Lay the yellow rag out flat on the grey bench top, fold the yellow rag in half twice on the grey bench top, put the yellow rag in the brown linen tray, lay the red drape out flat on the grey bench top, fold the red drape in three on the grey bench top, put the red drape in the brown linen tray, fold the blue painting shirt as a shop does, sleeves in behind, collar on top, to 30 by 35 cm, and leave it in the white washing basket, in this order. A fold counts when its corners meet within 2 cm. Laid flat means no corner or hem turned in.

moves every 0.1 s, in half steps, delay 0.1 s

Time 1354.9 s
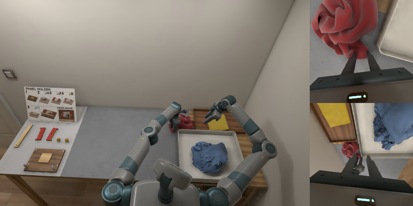C544 R594774488467592522468511406042e657741404 L542833513500600500537500407040e495759442

hold
hold
L495504493500500500500
L495504493503500500500
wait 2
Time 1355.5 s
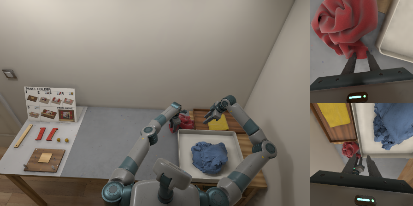C544 R594774488467592522468511406042e657741404 L542834513499600501538501407040e492760443

hold
hold
hold
hold
hold
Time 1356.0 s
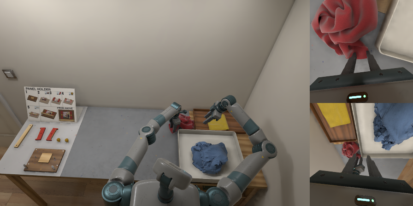C544 R594774488467592522468511406042e657741404 L542834513500600501537502407040e491760443

L495506493
hold
hold
L495504493
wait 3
L497504494499502501490
L497504494499502501490
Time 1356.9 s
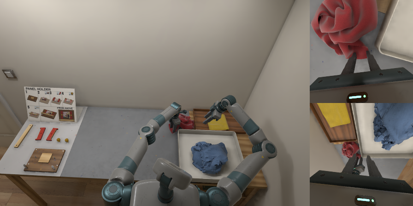C544 R594774488467592522468511406042e657741404 L542834512500600501537501407030e491760443

L497504494501500501490
L496504496501500501490
L496506496501500501490
L496506496500500500490
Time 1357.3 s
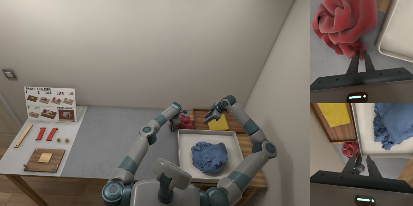C544 R594774488467592522468511406042e657741404 L542834512499600501537501407013e493760442

L496504496500500500494
L497504494500500500495
L497504494500500500495
L495504493
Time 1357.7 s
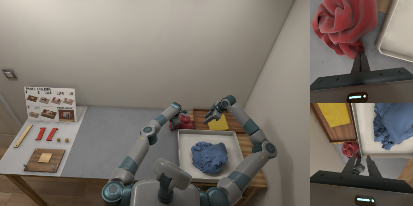C544 R594774488467592522468511406042e657741404 L542834512499600501537501407003e493759442

hold
hold
hold
hold
